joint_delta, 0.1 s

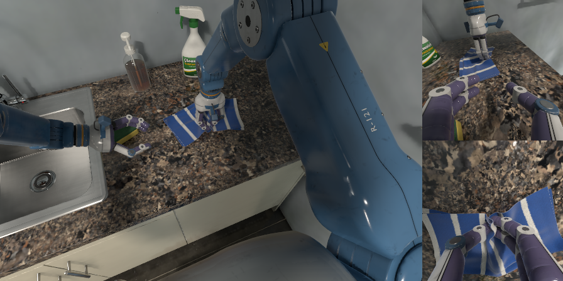R joints 124 -1 85 4 -37 -83, 600 -211 21, 1 3 -100, 17 99 3, 0, tips 0 -9 146, 12 5 147, -12 5 148. L joints 114 -2 81 75 -69 -68, 584 2 82, -4 -90 -44, -97 14 -18, 45, tips 0 32 145, 12 -30 147, -12 -31 146. Torso joints 790. Camera 147 -28 631, 52 -22 -82, -38 -92 1

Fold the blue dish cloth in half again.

R504481504502499613500t500530481i500477487m500475485 L500500501500500499501t500500500i500500500m500499500
